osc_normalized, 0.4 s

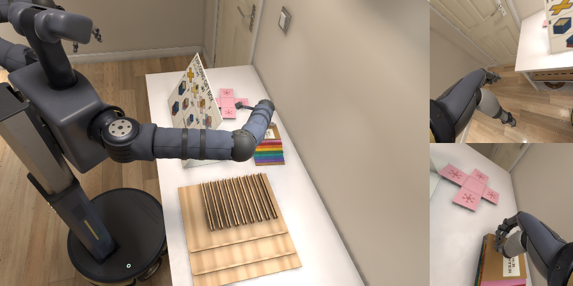R 654 -323 60, 0 0 -100, 87 50 0, 17, tips 14 29 124, 24 61 126, 5 62 125, -10 41 58, -21 41 52. L 317 374 283, 0 0 -100, -100 0 0, 96, tips 15 12 123, 21 -106 124, 4 -106 125, -13 -107 122, -28 -104 102. Base. Camera -169 -729 1002, 50 38 -78, 66 -75 6

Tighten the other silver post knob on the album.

[-0.001, -0.003, 0.004, 0.000, -0.003, -0.462, 0.95, 0.000, 0.000, 0.000, 0.000, 0.000, 0.000, 0.000, 0.000, 0.000, -0.002, 0.007, -0.007, -0.002, 0.008, -0.007, 0.000, 0.000, 0.000, 0.000, 0.000, 0.000, -1.00, 0.000, 0.000, 0.000, 0.000, 0.000, 0.000, 0.000, 0.000, 0.000, 0.000, 0.000, 0.000, 0.000, 0.000, 0.000, 0.000, 0.000, 0.000]
